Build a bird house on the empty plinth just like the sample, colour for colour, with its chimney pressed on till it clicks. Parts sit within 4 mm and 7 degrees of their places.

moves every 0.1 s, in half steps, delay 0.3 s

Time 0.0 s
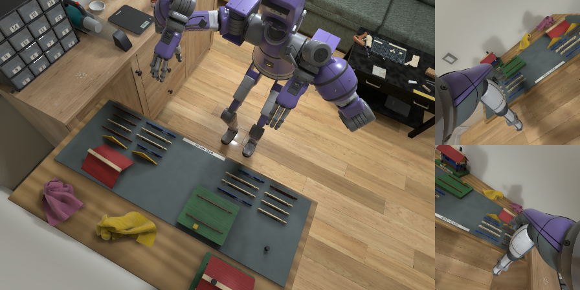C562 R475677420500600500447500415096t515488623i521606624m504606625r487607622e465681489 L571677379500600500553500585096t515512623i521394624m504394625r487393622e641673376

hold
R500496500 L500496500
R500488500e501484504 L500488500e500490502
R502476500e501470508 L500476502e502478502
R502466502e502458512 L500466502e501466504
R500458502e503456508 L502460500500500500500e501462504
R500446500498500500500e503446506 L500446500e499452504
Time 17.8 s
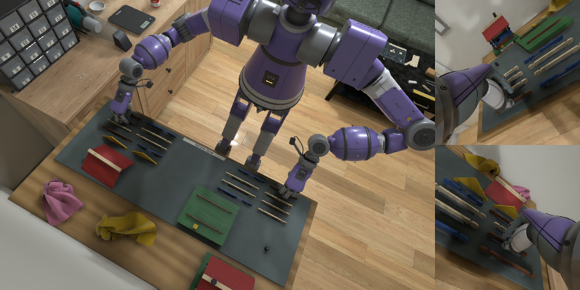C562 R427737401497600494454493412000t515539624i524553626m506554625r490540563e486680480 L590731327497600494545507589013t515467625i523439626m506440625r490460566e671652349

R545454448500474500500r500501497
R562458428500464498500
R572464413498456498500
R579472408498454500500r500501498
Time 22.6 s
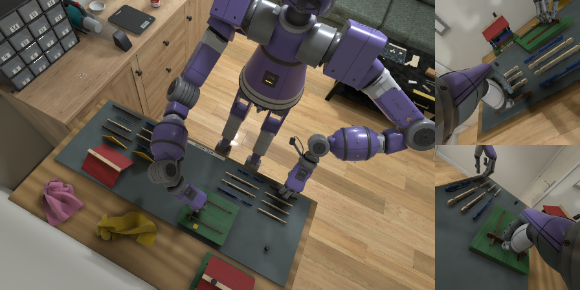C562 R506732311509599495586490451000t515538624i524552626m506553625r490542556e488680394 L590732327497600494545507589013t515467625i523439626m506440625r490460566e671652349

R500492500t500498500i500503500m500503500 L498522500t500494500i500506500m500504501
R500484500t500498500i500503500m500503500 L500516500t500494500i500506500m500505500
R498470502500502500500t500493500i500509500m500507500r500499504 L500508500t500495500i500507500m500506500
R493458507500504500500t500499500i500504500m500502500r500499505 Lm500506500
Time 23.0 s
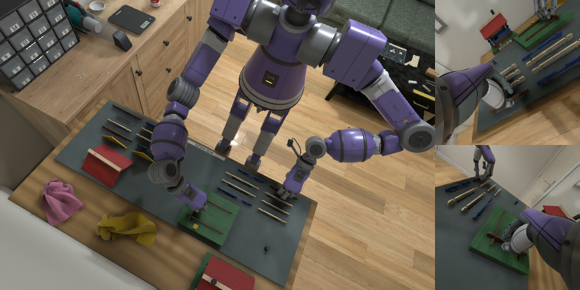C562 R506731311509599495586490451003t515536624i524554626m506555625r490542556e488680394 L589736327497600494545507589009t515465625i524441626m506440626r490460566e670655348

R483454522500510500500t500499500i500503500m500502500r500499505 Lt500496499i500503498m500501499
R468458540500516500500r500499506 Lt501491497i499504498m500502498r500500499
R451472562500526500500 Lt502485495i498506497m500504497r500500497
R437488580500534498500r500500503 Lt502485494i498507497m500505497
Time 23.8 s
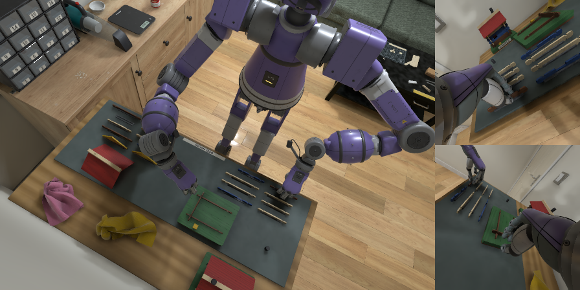C562 R494720325507599493573490432013t515533624i524561626m506560625r490540565e478683412 L589737327497600494545507589000t515460624i524446626m507445625r490460563e669656349

R422512598502542500500 L472464486500520500500
R420512600502542500500 L457464476500532500500r500499497
R422512600502542498500e503472611 L440474470502546500500
R422512600502544500500 L426484464500556500500
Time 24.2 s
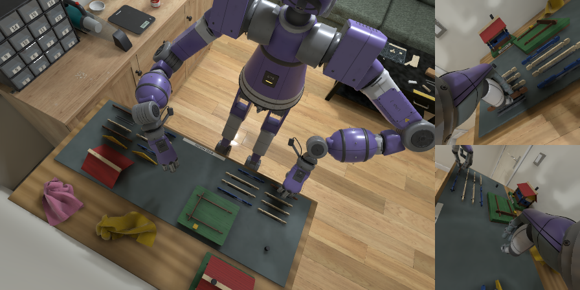C562 R477722347505600491548490413013t515533624i524561626m506560625r490540566e472684439 L587732326496600494550507586000t514460624i524446626m506445625r490460560e670654348

R422512598502542500500 L420488461500562500500r500499499e456498454
R422512598502542500500 L419490461500562500500e445492444
R420510598502542500500 L417488458500562500500e435486441
R422512598502542500500e540488566 L419490461500562500500t502487495r500499499
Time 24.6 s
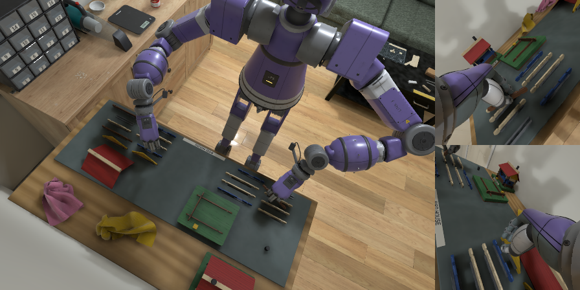C562 R461724368502600491518491402013t515533624i524561626m506560625r490540566e472678463 L574727319495600496576507564000t514460624i524446626m506445625r490459557e666653343

R425512595502542500500 L422488461500560502500
R432512588502538500500 L430492464500554500500
R434512584502536500500 L429490460500554500500
R439520581502534500500 L426492462500558500500
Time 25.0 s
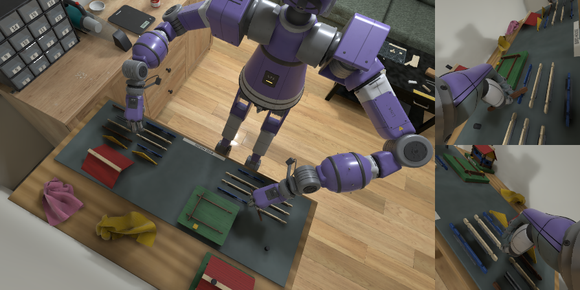C562 R444726388500600491488491401013t515533624i524561626m506560625r490540566e478673480 L556725311494600498597507525000t514460624i524446626m506445625r490458556e653650331

R446522569502530500500 L424492464500558500500
R459524553502524500500 L428498468500554500500
R473524533502516500500 L439506474500544502500
R488520515 L458512482500532502500
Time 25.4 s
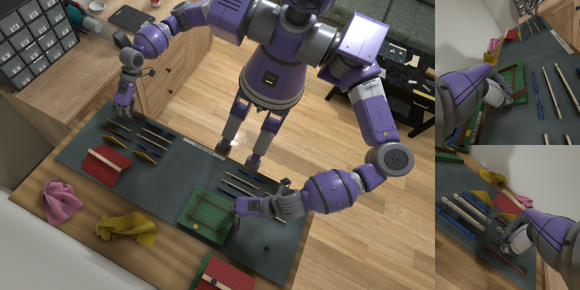C562 R432728404498600492466492406013t515533624i524561626m506560625r490540566e485673488 L543723304494600500599506490000t514460624i524447626m506446625r490457556e634649322

R497512504 L475516489500520500500
L489514492498510500500
L498512498
hold
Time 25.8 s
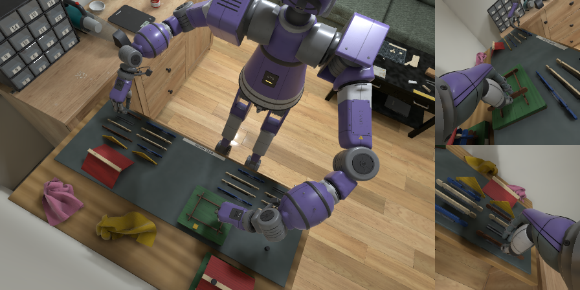C562 R426733412497600493454493411013t515533624i524561626m506560625r490540566e487674489 L531724299493600503591507459000t514460624i524447626m506446625r490457556e613655321

hold
hold
hold
hold
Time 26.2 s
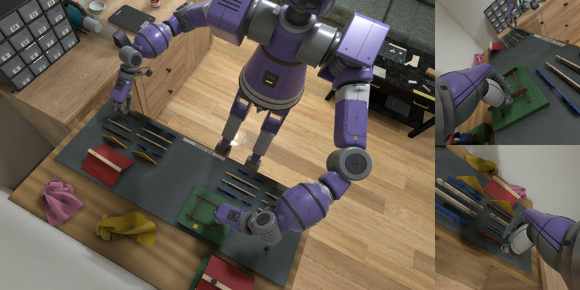C562 R426733412497600493455493411013t515533624i524561626m506560625r490540566e488674488 L529726298494600503589507455000t514460624i524447626m506446625r490457556e609657321

L502502500502500502500
L504504501503498504500
L506506503505494507500
L506506503505494509500
L506506503503496508500
L504510503
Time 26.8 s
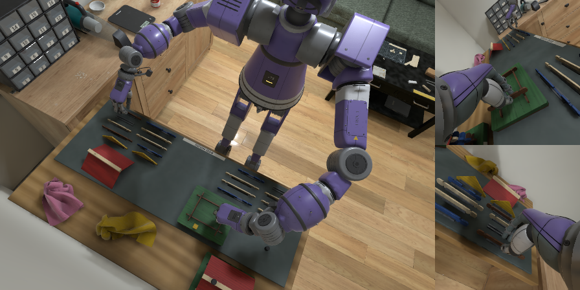C562 R426733412497600493455493411013t515533624i524561626m506560625r490540566e488674488 L530727298492600504589509456000t514460624i524447626m506446625r490457556e610657322

L500510500
L498512500
L500512500
L500512500
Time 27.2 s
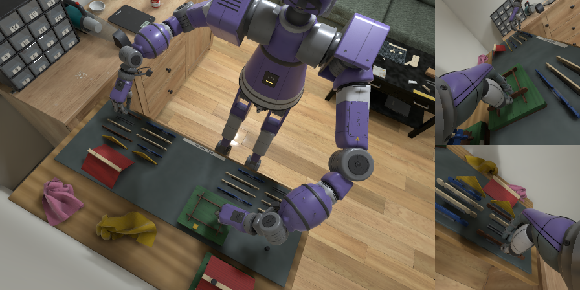C562 R426733412497600493455493411013t515533624i524561626m506560625r490540566e488674488 L530728298487599506590514458000t514460624i524447626m506446625r490457556e613660323

L500510500
L500508500
hold
hold
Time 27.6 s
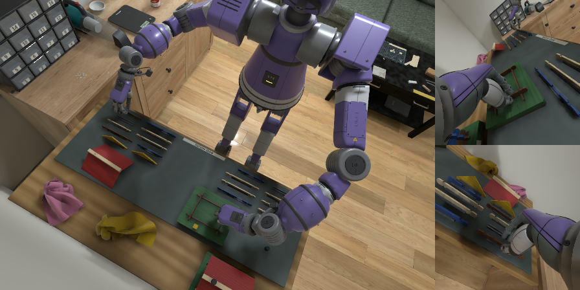C562 R426733412497600493455493411013t515533624i524561626m506560625r490540566e488674488 L530731298487599506590514458000t514460624i524447626m506446625r490457556e612661323

L500504500
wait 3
R500504500 L500502500t501493498i499504498m500503498
R500510498 L500500500t500500501i500501500m500501500
R500516498 Lt500501500i500499500m500499500
R498518498t500503500i500496499m500497500 L500498500t500501499i500498500m500498500
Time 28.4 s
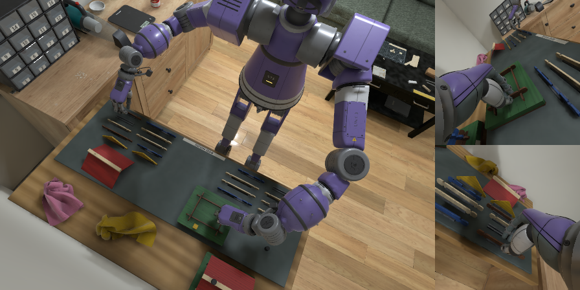C562 R426733412497600493455493411013t515533624i524561626m506560625r490540566e488674488 L530732298487599506590514458000t514460624i524447626m506446625r490457556e611662324

R498514500t500505500i500494499m500495500 L500494500t500501499i500497500m500497500
R500508500i500494500m500495500 L500486500t500502500i500497500m500497500
R500506500t500505500i500496500m500495500 L501476504500496500500t500507500i500492500m500493500r500501504
Rt500504500i500495500m500495500 L505468507500492500500t501503500i500497500m500498500r500502506e530474490
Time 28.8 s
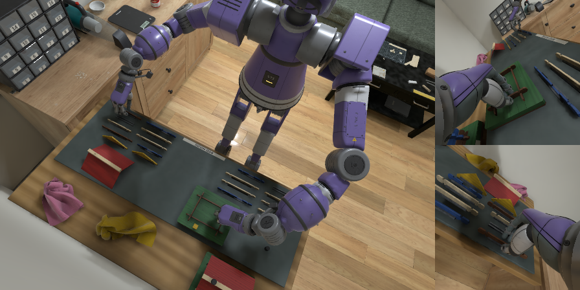C562 R426736411497600493455493411013t515533624i524561626m506560625r490540566e488675487 L530732298487599506590514458002t514462625i524446626m506444625r490457556e611662323

Rt500501500i500499500m500499500 L510466517500482498500t501502500i500498500m500499500r500502507
Rt501506498i499497499m500498499r500500499 L516472530500470498500r500501505
Rt501511496i498496498m499496497r500500497 L520486543500462498500r500500504
Rt501513495i498494498m499495497 L524494548500456498500
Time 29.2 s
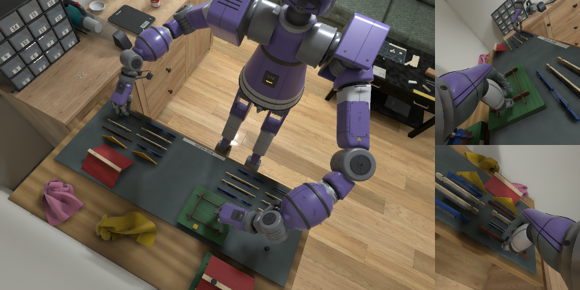C562 R426737411497600493455493411002t515537625i524554626m506554626r490540566e488676487 L531727299487599505591514461013t514467624i524439626m506438625r490459559e615658322

R500500500i499494497r500500497 L524502550500456498500
R500496500t502512496i499492497m500492496r500500497 L520504547502460500500e542482506
R500492500 L518504545504464501500e542520518
R500488498m500493497r500500497 L520508545502462498500e546554532
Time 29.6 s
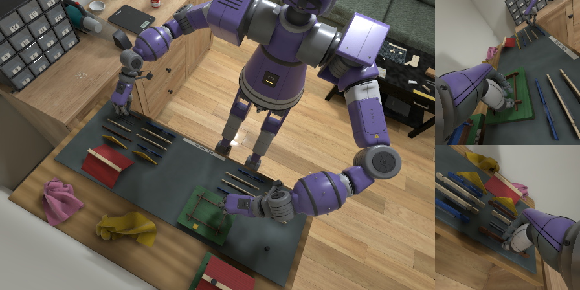C562 R426738411497600493455493411000t515539624i523554626m506555625r490540563e488676487 L535723307488599501598512485013t515467624i524439626m506439625r490459565e629651321

R505478493 L525508552501452496500e548578549
R512466483r500501497 L528510558501442496500e543584556
R527464467 L530508559498438498500e529572554
R539466447 L532510561498436498500e514566548
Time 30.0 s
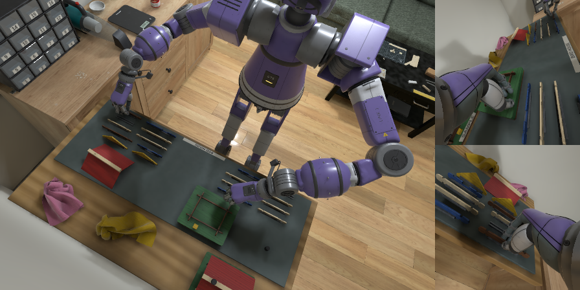C562 R426736411497600493455493411000t515539624i524553625m507553625r490540560e488675487 L539724317489599499599511513013t515467624i524439626m506439625r490459566e638653325

R553474424i498494498r500501499 L532508563500434498500
R564484412 L530512565502438498500
R569486404 L528514558500444498500
R572488403r500501499e504550440 L525520552501450496500
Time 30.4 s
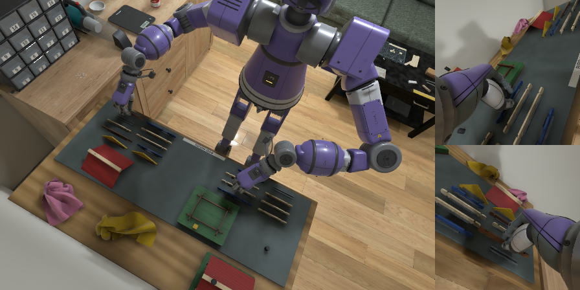C562 R431729404497600493455493411000t515539624i524553625m507553625r490541557e487675487 L546726329492600495584509553013t515467624i524439626m506439625r490459566e645669336

R572490401 L519524541501462496500
R570490402 L512526528501476496500
R572488401500500500500 L506524513501488496500
R571488405 L501518504500496498500
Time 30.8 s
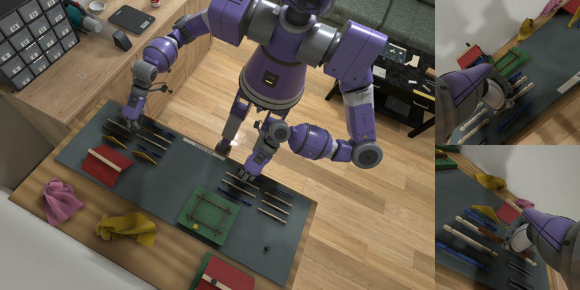C562 R443726388497600494455493411000t515539624i523553626m507553625r490542557e487683478 L551728340494600494559508580013t515467624i524439626m506439625r490459566e642682345

R572488403
R574490401
R572490403
R571490405
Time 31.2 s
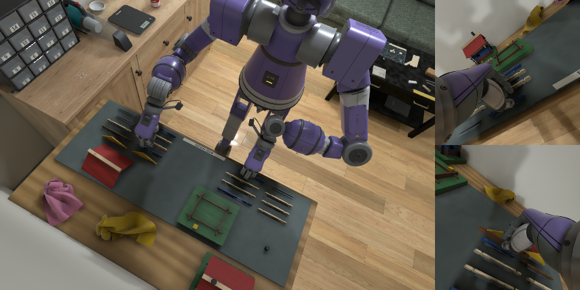C562 R460724365497600494454493411000t515539624i523553626m507553625r490543556e489693461 L553733345497600494545507589013t515467624i524439626m506439625r490459566e640686350

R569490406
R571490405
R572488403
R572488403e521486406
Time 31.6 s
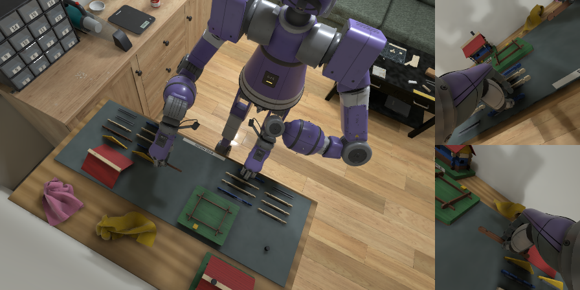C562 R475722344497600494454493411000t515539624i523553626m507553625r490543556e494699439 L553733345497600494545507589013t515467624i524439626m506439625r490459566e640687350

R574488401e496470409
R571490405e478456410
R569492408e482450409
R565494410e496448411
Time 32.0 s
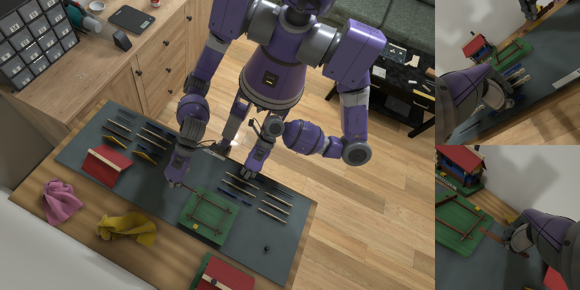C562 R490719323497600494454493411000t515539624i523553626m507553625r490543556e500699419 L553733345497600494545507589013t515467624i524439626m506439625r490459566e640686350

R557506421498500498500e518460426
R547518436e534476444
R532528458e533490466
R519532476e520498485
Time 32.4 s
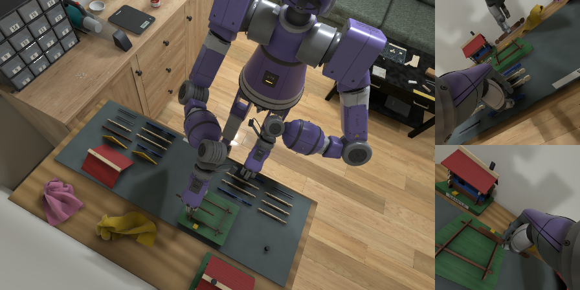C562 R505718304496600494454493411000t515539624i523553626m507553625r490543556e498689399 L553733345497600494545507589013t515467624i524439626m506439625r490459566e640686350

R507528491
R500520498
hold
R500504502
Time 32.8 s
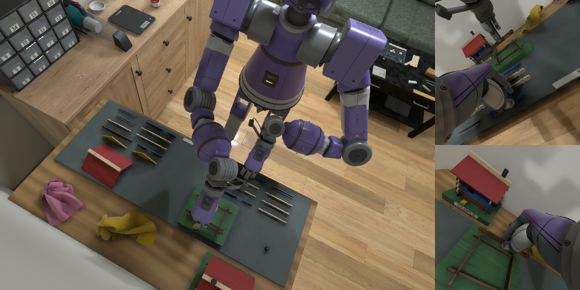C562 R512721294497600494454493411000t515539624i523553626m507553625r490543556e504685391 L553733345497600494545507589013t515467624i524439626m506439625r490459566e640686350

hold
hold
hold
Rt500513496
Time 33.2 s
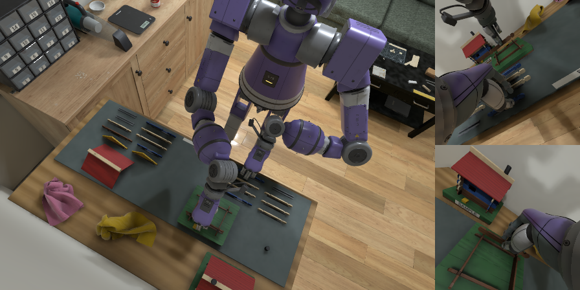C562 R512725293497600494454493411000t515539624i523553626m507553625r490543556e504686391 L553733345497600494545507589013t515467624i524439626m506439625r490459566e640686350

R500502500496500501500
R502506500492500501500
R502510502492500501500
R500510500
R500510500
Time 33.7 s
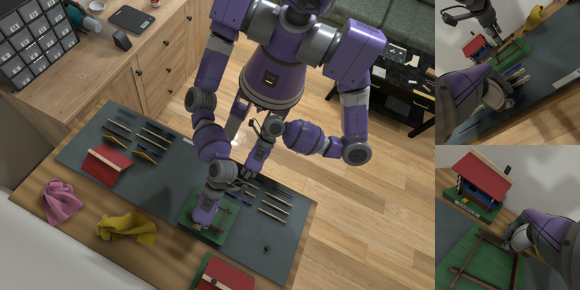C562 R512725293497600492454492411000t514539624i523553626m507554625r490543556e504686391 L553733345497600494545507589013t515467624i524439626m506439625r490459566e640686350

R500510500
R502510500
R500510500
R500508500
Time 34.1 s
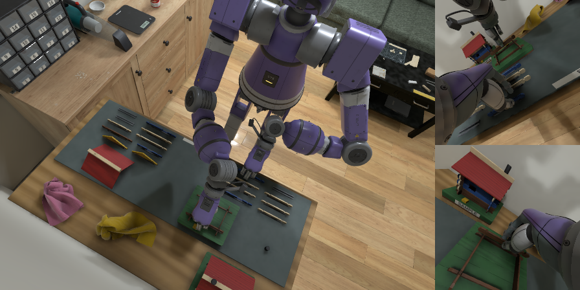C562 R512727293497599489454489412000t514539624i523553626m507554625r490543556e504688393 L553733345497600494545507589013t515467624i524439626m506439625r490459566e640686350

R500508500
hold
hold
hold
